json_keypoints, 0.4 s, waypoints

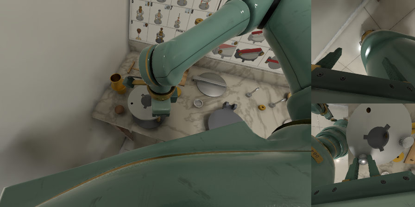R 282 -71 971, 0 0 -100, 97 -24 0, 24. L 118 235 468, 0 0 -100, 0 -100 0, 110. Base. Head -15 64. Camera 127 -16 1350, 42 -11 -90, -26 -97 0
{"right": {"points": [282.1, -71.3, 1091.0, 260.3, -65.8, 971.1, 303.0, -76.4, 970.9]}, "left": {"points": [118.7, 234.6, 588.2, 118.5, 169.6, 468.2, 118.4, 299.6, 468.2]}, "base": [0.0, 0.0, 0.000], "head": [-0.261, 1.116]}

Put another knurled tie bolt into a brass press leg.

{"right": {"points": [282.8, -71.3, 1087.8, 264.7, -66.8, 967.9, 299.7, -75.5, 967.7]}, "base": [0.2, -0.1, 0.000], "head": [-0.261, 1.114]}
